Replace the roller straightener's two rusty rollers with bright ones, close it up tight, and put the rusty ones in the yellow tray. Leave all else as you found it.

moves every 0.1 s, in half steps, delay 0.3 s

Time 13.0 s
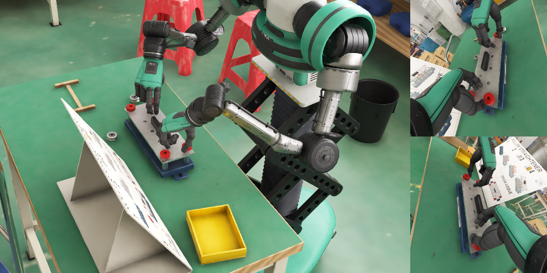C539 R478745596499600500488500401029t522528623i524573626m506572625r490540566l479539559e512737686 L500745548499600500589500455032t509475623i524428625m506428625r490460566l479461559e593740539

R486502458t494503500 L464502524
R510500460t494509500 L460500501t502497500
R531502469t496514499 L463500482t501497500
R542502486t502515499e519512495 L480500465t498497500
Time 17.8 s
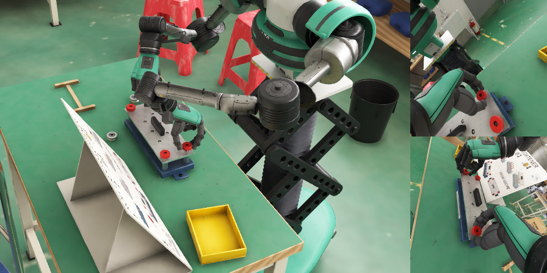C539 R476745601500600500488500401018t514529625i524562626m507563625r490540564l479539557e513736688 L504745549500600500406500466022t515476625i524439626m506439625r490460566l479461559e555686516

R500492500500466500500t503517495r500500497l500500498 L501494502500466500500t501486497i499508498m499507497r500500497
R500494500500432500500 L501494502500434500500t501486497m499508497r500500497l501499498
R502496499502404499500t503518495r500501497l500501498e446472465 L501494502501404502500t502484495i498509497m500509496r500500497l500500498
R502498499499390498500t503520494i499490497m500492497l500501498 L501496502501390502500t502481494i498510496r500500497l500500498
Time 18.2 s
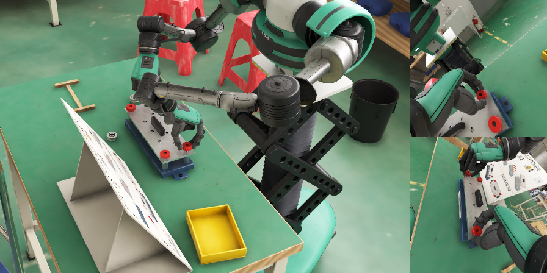C539 R476745601500600500501500400018t514529625i524561626m506563625r490540560l479540554e511735688 L504745549500600500411500454019t515473624i524439625m506439625r490460563l479461556e556683515

R504498499499386498500t503522493i498489496m500491496e424440463 L500496500501388502500r500500497l500500498
R502498499500386500500i498488496r500501499l500501498e413414474 L500496500503388501500l500499498
R501496502500396500500i498490496e421410473 L500496500501388502500t503482495r500499497l500499498
R501490502499436498500r499501499e452436480 L501496497501388502500
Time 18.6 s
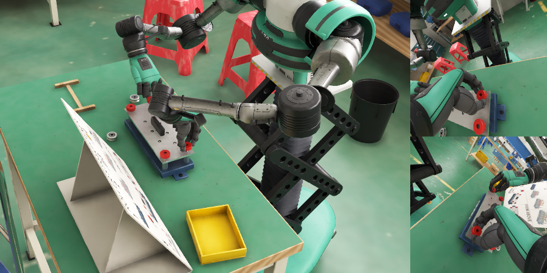C539 R476745601500600500570500428018t515529625i524561626m506562625r490541558l478541552e498726680 L504745549500600499467499406018t514473624i524440625m507440625r491460560l479460554e570685506

R501482502e477464496 L501496497501390502500
R499476509e487476509 L502496499501398502500i498510497m499509496r499499499l500499499
R498474516500504500500t502523493i498489497r500502499e488476520 L502496499501410502500
R493476522500508500500e492478529 L502498499500416500500
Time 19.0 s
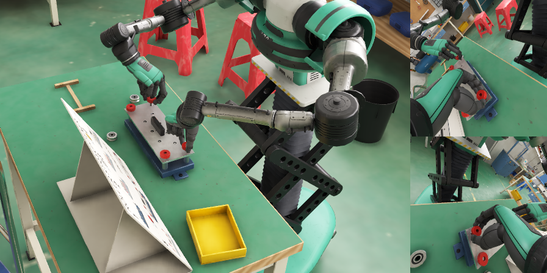C539 R476743601500600500595500470018t515529625i524561625m506563625r490542557l478542551e486713677 L503745549501600499546499411018t514472624i524439625m507439625r491459557l479459552e589683500

R490486536500514500500 L504498500498420501500t504483495r500498499
R487494550500518500500 L504496500498420501500
R485502561500522500500t501518494i498489496m500492497 L503498501498416501500e494502500
R484510568500524500500t501515495i498491497m500493497 L503498501498410501500
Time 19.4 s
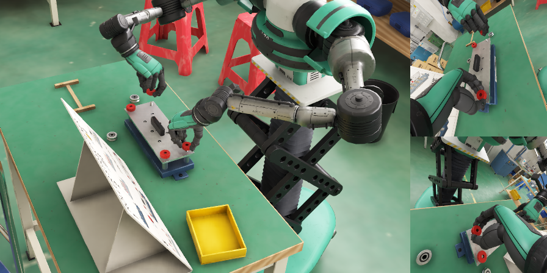C539 R474738606500600500593500464018t515530625i524562626m506563625r490543556l478542551e485708683 L503745549501600500590499456018t514472624i524439625m506439625r490458556l478459551e598680499

R481518574502526499500 L503498501498402501500
R477526573501528497500t501516495 L500498500498394501500e423520512
R475530574500528500500 L500498500497390499500
R474534577500528500500 L501498502497388499500
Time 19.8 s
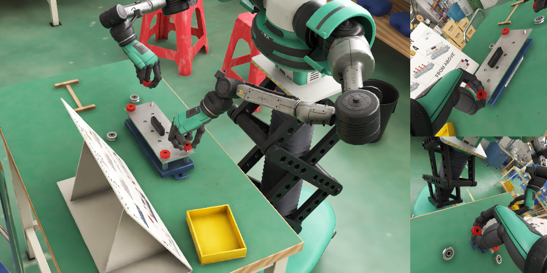C539 R471740620500600500586500449018t515529625i524561626m506563625r490543556l478542550e489707698 L503745549500600501598499521018t515472624i524438626m506439625r490457556l478459551e593682500

R473538575500528500500 L501498502497388499500e394528543
R478542564500530500500 L501498502497388499500e396510548
R486546548500530500500 L501496502497400497500e411482543
R493550526500528500500 L501486502497442497500e446472527
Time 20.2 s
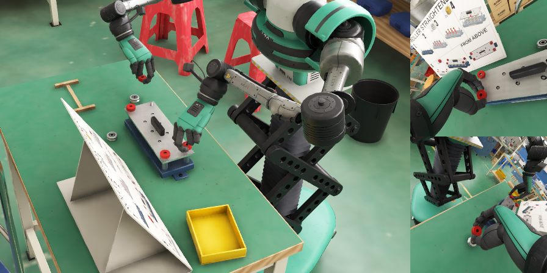C539 R465748635500600500573500432018t514529625i524561626m506563625r490543556l478542550e497703713 L503744548499600502552499586018t516472624i524438626m506440624r490457556l478459551e573688505

R498550507500524500500 L506476498497484499500t501483495e485470506
R502540499501516502500t502517495 L516470485499508498500
R502526499t502519494i499490497m499492497 L526468473499520498500
L533478464500530500500
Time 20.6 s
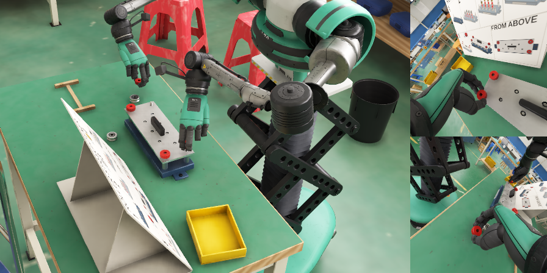C539 R463758642501600500558500418018t514529625i524561626m506563625r490543556l478542550e502700720 L504742548500600500509500600018t516472624i524438626m506441624r490457556l478459551e562683511

R500502500500500500500 L536494460500536500500
Rt502518495m500492497 L535504458500538500500
Rt502516496i498492498m500493498 L534512461500540500500
Ri498492497 L531524464500540500500t500483495
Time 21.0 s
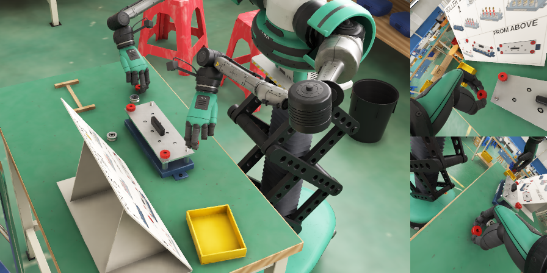C539 R463762642500600500555500416018t514530624i525561626m506563625r490543556l478542550e502701720 L510738541500600500528500596018t516472624i524438626m506441624r490457556l478459551e575679504

L528536468500538500500
Ri498491497m500493497 L525542471500538500500
L520542475500538500500
L515542483500538500500
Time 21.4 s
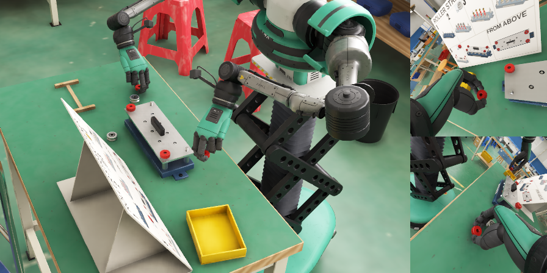C539 R463762642500600500555500416018t514529625i524561626m506563625r490543556l478542550e502701720 L517743534500600500555500584018t515472624i524439625m506440624r490457556l478459551e594679499

L509540490501538502500
L505540492501538502500e538500505
L502542495500536500500e526496501
L499538496500526500500e513506501
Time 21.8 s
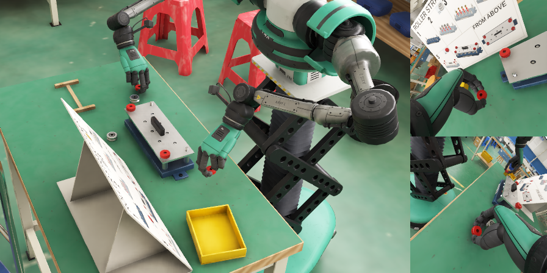C539 R463762642500600500555500417018t514529625i524561626m506563625r490543556l478542550e502701720 L520752530501600500576500565017t515472624i524439625m506440624r490457556l478459551e608681499

L497532499501516502500e507510502
Rt503517495 L499516498e503502501
R502500499
L500498500500500500500
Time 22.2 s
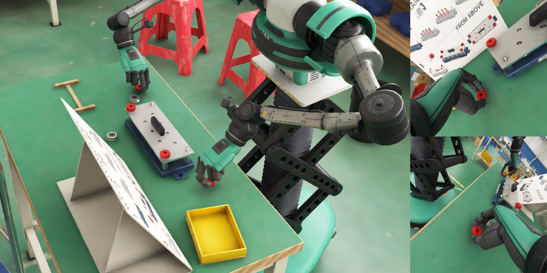C539 R463762642500600500555500417018t514529625i524561626m506563625r490543556l478542550e502701720 L520760529501600500588500548017t515472624i524439625m506440624r490457556l478459551e611681500

hold
hold
L500500500
Rt502515496i498492498m500494498 Lt500485495i499510496m500507497
Rt501507499i499496499m500497499 Lt500493499i500505499m500503499
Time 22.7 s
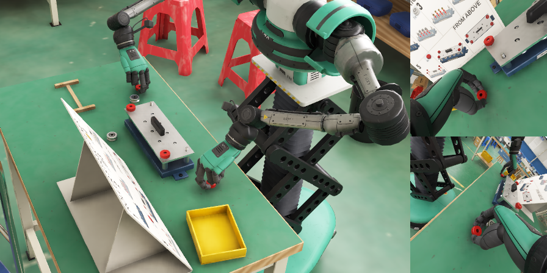C539 R463762642500600500555500417018t515529625i524561626m506563625r490543556l478542550e502701720 L520761529500600500588500547017t515472624i524439625m506440624r490457556l478459551e611681500

Rt500499500i500500499m500501500 Lt501500500i500499500m500499500
R498498501t500499500i500501500 L498500501t501500500i499498500
Rt500499500i500502500m500502500 Lt501501500i499497500m500498500
Rt500499500i500502500m500502500 L500500500t500502500i500498500m500498500
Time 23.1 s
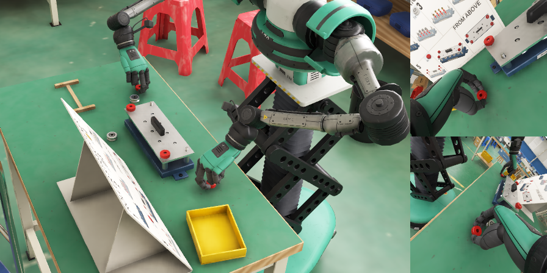C539 R463762642500600500555500417019t515528625i524562626m506563625r490543556l478542550e502701720 L520761529500600500588500547019t515474624i524439625m506440625r490457556l478459551e611681500

R500498500t500497500i500504500m500504500 Lt500503500i500496500m500496500
R500484500500506500500t500493499i500509500m500508500r500498504l500498504 L502488499500508500500t500506500i500492500m500490500r500502504l500500503
R500466500500514500500t500495499m500506500r500499503l500499503 L501470502500522500500t500504500r500501504l500501503
R501450491500522500500r500498507l501498506 L499456503500532500500t500501500r500502507l501502506
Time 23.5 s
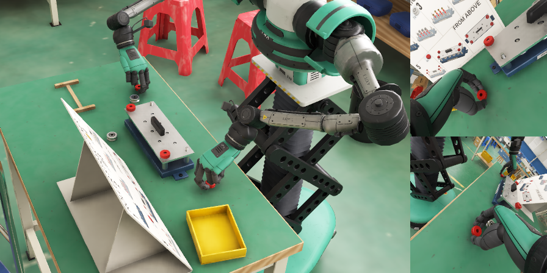C539 R463761642500600500555500417024t515527625i524564626m506566625r490543556l478542550e502701720 L520761529500600500588500547023t515475624i524436625m506438625r490457556l478459551e611681500

R500442477500528500500r500499504l501499503 L497450503500536500500
R500446455500530500500r500500504l500500502 L489450504500536500500r500500503l500500503
R498454434498530501500r500500502l500500502 L476454505500536500500r500500502l500500502
R499464419498528501500r500500502l501499503 L465456509500536500500r500500502
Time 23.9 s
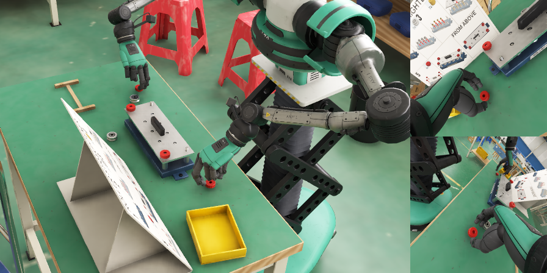C539 R463754641500600500545500410036t515521624i524573626m506572625r490541561l478540555e503696723 L520754529500600500595500532036t515479624i523428626m506428625r490459562l479460556e617679501

R499468413500526500500r500500502 L454454515501536502500
R499470413500526500500r500500502l500500502 L450458519501536502500r500500502l500500501
R497468415498528501500r500499501 L446464521500536500500
R499474415498528501500 L443478524500536500500e436482495
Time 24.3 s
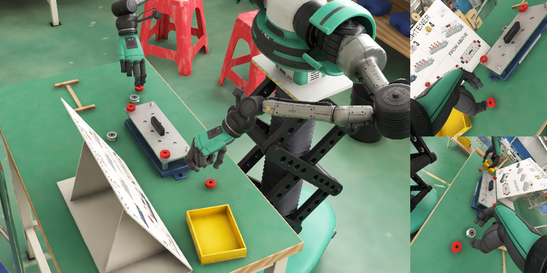C539 R462744626500600500525500403037t515521624i524573626m506572625r490541564l479539558e499701716 L514744531500600499600500505035t515479624i523428626m506428625r490459565l479461559e614676500

R498484411500528500500 L437488526500536500500
R496496412500528500500 L435498525500536500500
R494504417501526502500 L437502524502534499500
R496518439499518503500 L451518519501528502500
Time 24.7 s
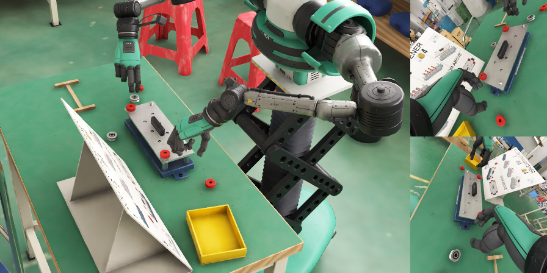C539 R462739608500600500505500400037t515521624i524573626m506572625r490540566l478539560e492707704 L502738536500600500598500479035t515479624i523428626m506428625r490459566l478460559e601673499

R498534473 L469536514501518502500
R503538497498502501500 L487542509501508502500
R501528504 L498530505
R501516504 L501516502
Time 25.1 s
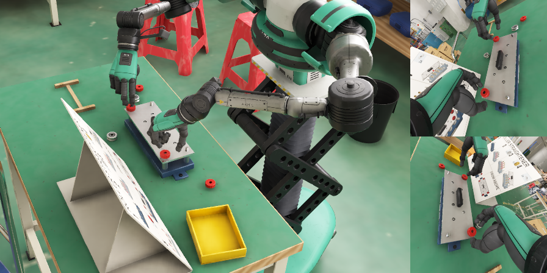C539 R461741592500600500489500401037t515521624i524573626m506572625r490540566l478539560e490711693 L490741540500600500590500457035t515478624i523428626m506428625r490459566l478460559e587675500

L500508500500500500500
R500502500 L499502498
hold
hold
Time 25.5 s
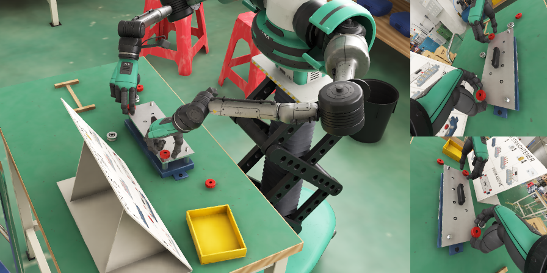C539 R461746593500600500489500401037t515521624i524573626m506572625r490540566l478539560e491713694 L489746542500600500589500455035t515478624i523428626m506428625r490459566l478460559e586677501

hold
R478498483 L490498525
R460500464 L479498545e462492508
R473500452 L463498538
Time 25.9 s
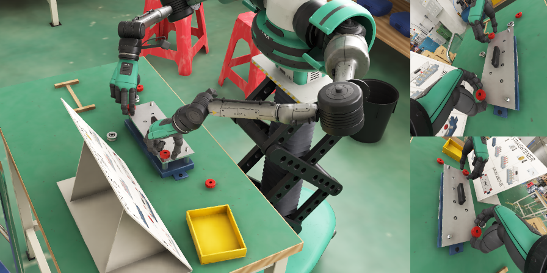C539 R461746593500600500489500401037t515521624i524573626m506572625r490540566l478539560e491713694 L489746541500600500589500455035t515478624i523428626m506428625r490459566l478460559e586677500

R500502449t500505500 L452496514
R527500459t502507500 L456496487
R548500479t504507500 L472498461t495496500
R547502512t506504500 L501500452
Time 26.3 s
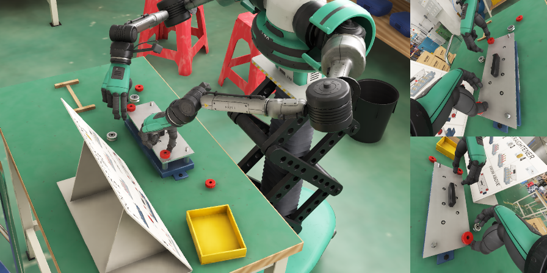C539 R456747584500600500489500401041t512517624i524573626m506572625r490540566l478539560e488714684 L482746548500600500589500455038t519481625i523428626m506428625r490459566l478460559e577676503

R531504537t506499501 L527502459t493502500
R501502547t503496501 L544502485t498504500
R475502542t500493501 L548504514t500506500
R455502517t496491501 L530502538e512490498
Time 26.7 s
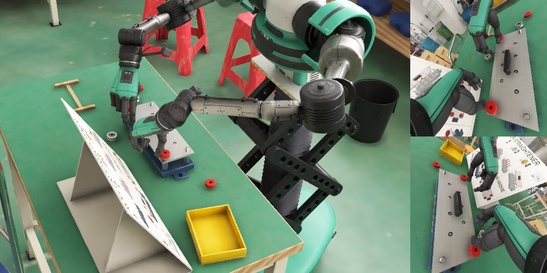C539 R464746584500600500489500401029t517529624i524573626m506572625r490540566l478539560e490715687 L481746540500600500589500455030t513474624i523428626m506428625r490459566l478460559e579677502

R451502491t491491501 L504500550t505503501
R465500471t488493501 L472500539t506499501
R483502462t482501500 L450504515t504497500
R509502467t481512500 L450506483
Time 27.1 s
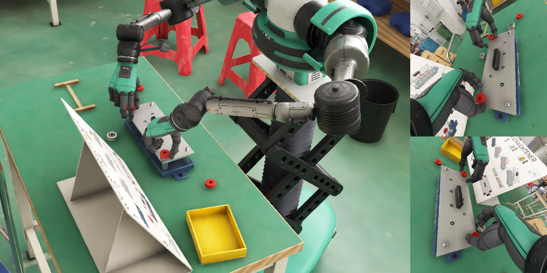C539 R460746588501600500489500401042t533516624i524573626m506572625r490540566l478539560e490714688 L488746546499600500589501455039t512483624i523428626m506428625r490459566l478460559e582676501

R531500481t480522500 L466504457t498497500
R535498508t481528499 L497502448t495498500
R521500533t481525497 L524502456t493502500
R496498540t485517496 L542502482t495507501
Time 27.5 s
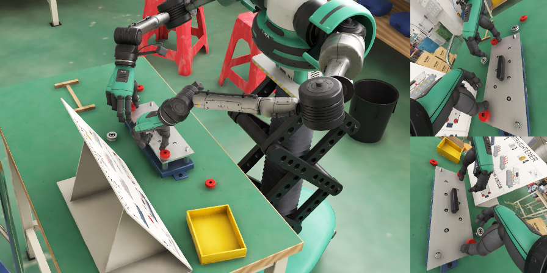C539 R462746583500600500488500401052t524506625i524573626m506572625r490540566l478539560e489715684 L479746546500600500589500455033t520476624i523428626m506428625r490459566l478460559e575677504

R471498537 L547502512t498509501e534490489
R451498517t488502498 L529500536t501506501
R441498493t484498499 L502502551t504504500
R451498472t478496499 L469502537t504501500
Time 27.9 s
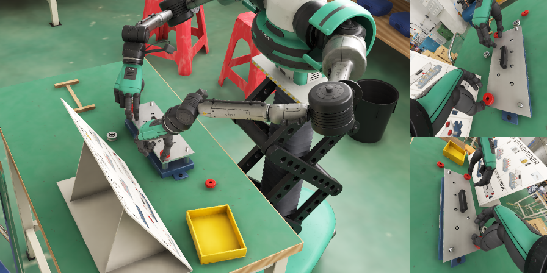C539 R464747589501600500489500401025t518533622i524573626m506572625r490540566l478539560e491714691 L486746541499600500589501455035t510478624i523428626m506428625r490459566l478460559e583676501

R468498461t473498499 L449504518t503498500
R492498469t471501498 L449502485t501496500
R519500488t473496497 L463500461t498495499
R539500513500498500500t505495501 L498498449t492495499
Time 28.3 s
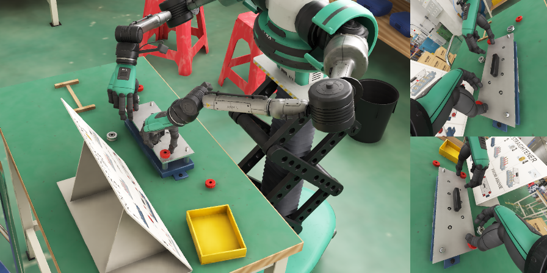C539 R460746583501600499488499401029t523529623i524573626m506572625r490540566l478539560e489715684 L483746548500600500589500455041t517484625i523428626m506428625r490459566l478460559e577676503

R533496535t513496503e508492544 L531500458
R508496544t518493504 L547500484t498502501
R483500545t516484505 L544498515
R461506526t510479504 L524496540
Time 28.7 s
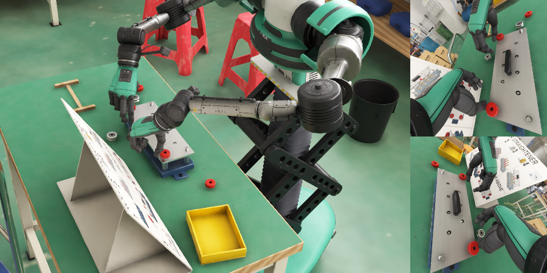C539 R463746585500600499488499401023t503535620i524573626m506573625r490540566l478539560e489715688 L480746540500600500589500455033t514476624i523428626m506428625r490459566l478460559e579677502

R453512501t504473505 L500496551t504502500e484488504
R467514476t496469505 L473496542t506498500
R492516467t493468504 L455496522t506493499
R520518473t492471503 L453496488t502490499
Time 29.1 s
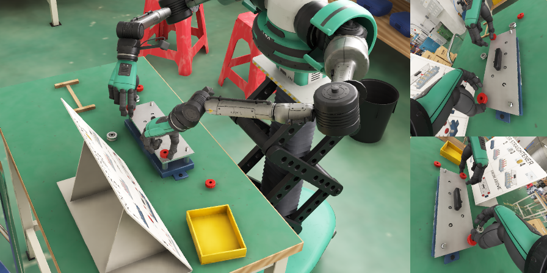C539 R459744587500600499489499401021t527536621i524573626m506573625r490540566l478539560e489713688 L487746545500600500589500455042t511485625i523428626m506428625r490459566l478460559e582676501

R538520492t490477501 L465498460t498490499
R541520518t490482500 L493500449t493494499
R530518544 L522502457t492500500
R501514553 L540500487t495503500
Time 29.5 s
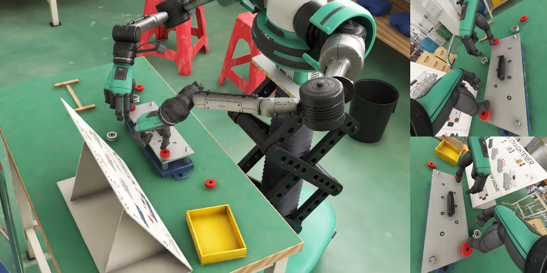C539 R461744581500600500488500401039t517519625i524573626m506573625r490540566l478539560e488714683 L479745545500600501589500455032t522475624i523428626m506428625r490459566l478460559e576676503

R477498545t496498500 L544496513t498505501
R480494531t502514500 L535498512t502505501
R493496520t503517500 L525498503t506504501
R502498510 L515498499t506502501
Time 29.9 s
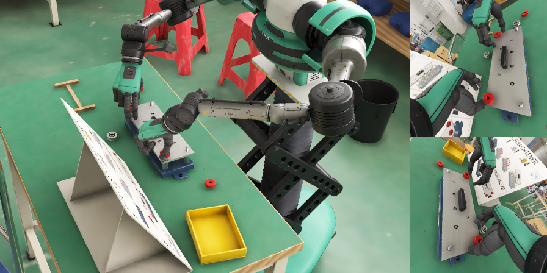C539 R462746590500600500488500401054t512503625i524573626m506573625r490540566l478539560e490714692 L485745540500600500589500455032t509475623i523428626m506428625r490459566l478460559e583677501

Rt501506500 Lt503501500
Rt501503500 Lt501500500
Lt499499500
hold
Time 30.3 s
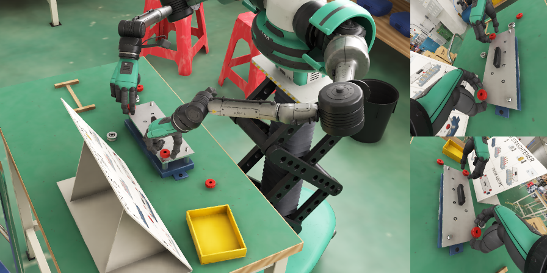C539 R462745593500600500488500401038t514520625i524573626m506573625r490540566l478539560e491713694 L489745541500600500589500455036t516480625i523428626m506428625r490459566l478460559e586677500

hold
R479500485 L491502527e479492506
R461500466 L481506550
R471500453 L465504543
R498502449 L455504517
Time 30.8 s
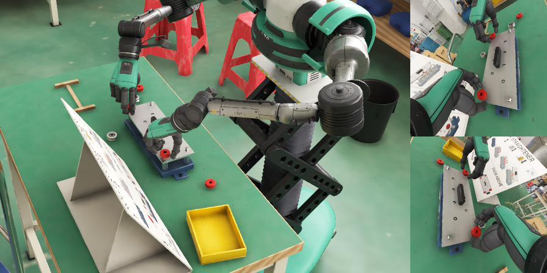C539 R461746592500600500488500401036t515521625i524573626m506573625r490540566l478539560e490713692 L488745541500600500589500455035t515479625i523428626m506428625r490459566l478460559e585676501

R528500461t502507499 L456500487t500494499
R549498481t504507499 L470500462t497493499
R549502511t507504500 L501500452t494497499
R531504537t507499501 L529502459t494502500
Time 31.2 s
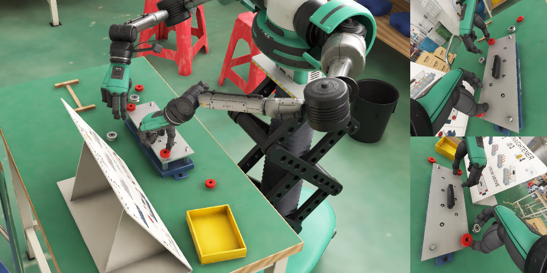C539 R457746583500600500488500401040t511518625i524573626m506573625r490540566l478539560e488713683 L481746549501600500589500455038t519481625i523428626m506428625r490459566l478460559e576676503

R498502546t504496501 L547502484t495507501
R472502539t501492501 L550504513t499510502e536492488
R455504517t496490501 L530502538t503511502
R451506495t491489501 L502500551t508507501
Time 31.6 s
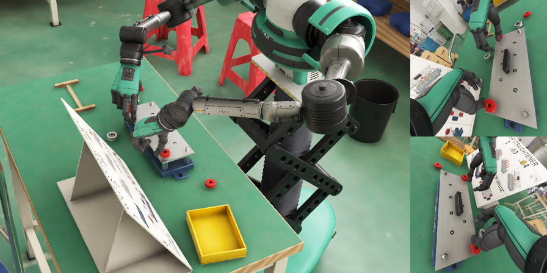C539 R464745586500600500488500401028t519530623i524573626m506573625r490540566l478539560e490714690 L482746540500600500589500455026t512470622i523428626m506428625r490459566l478460559e581677502

R462504474t487492502 L471500541t508501501
R483506462t483500501 L449502518t505498500
R516506464t481512501 L452504486t501496500
R538502477t483524500 L470502460
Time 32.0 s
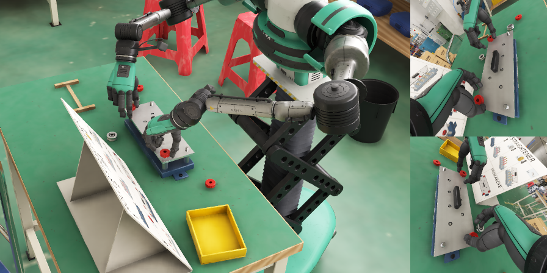C539 R458746588501600500488500401046t534511624i524573626m506573625r490540566l478539560e489714687 L487746548499600500589501455040t513483624i523428626m506428625r490459566l478460559e580676502

R542502503t484532499 L502502450
R529502525t487537497 L526502451t496501500
R497502537t490532495 L543504479t496507501e540492487
R471500535t493524495 L548506507t499512502
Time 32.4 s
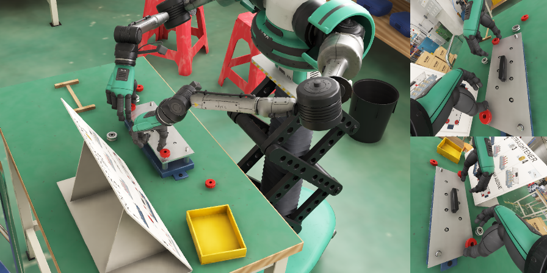C539 R462746584501600501488501401058t517500624i524573626m506573625r490540566l478539560e489715686 L478746545500600500589500455032t518476624i523428626m506428625r490459566l478460559e576677503

R451498512 L539502513t503512502
R444498487e485490473 L526496505t508508501
R458498463t484514495 L509496495t506503500
R492500445t492518495 Lt502498500
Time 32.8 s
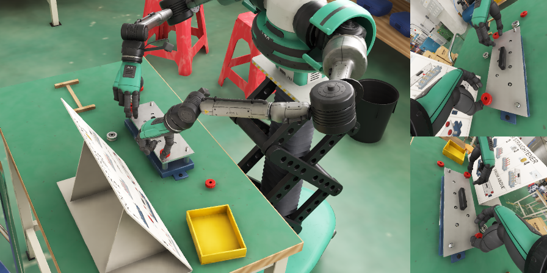C539 R463746590501600500488501401032t520526624i524573626m506573625r490540566l478539560e490714691 L487746541500600500589500455035t508479624i523428626m506428625r490459566l478460559e584676501

R527502459t504495502 Lt500496500
R546498486t508487504
R544498520t508486504
R526498539t505491502 L501498504
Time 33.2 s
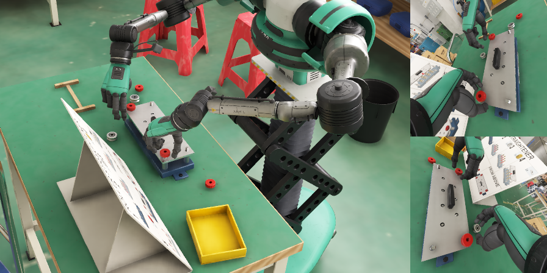C539 R457746583501600500488500401021t505537620i524573626m506573625r490540566l478539560e488714684 L488746541500600500589500455038t516482625i523428626m506428625r490459566l478460559e585676500

R494502545t502493501
R466504541t500491501
R452502521t496491501
R451502495
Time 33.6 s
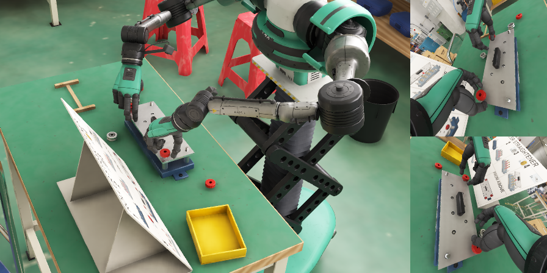C539 R465745587500600500488500401031t517527624i524573626m506573625r490540566l478539560e490714690 L489745542500600500589500455036t515479625i523428626m506428625r490459566l478460559e586676501

R467500470t494500500
R489498459t498503500
R513496463t500503500
R531498475t501504500
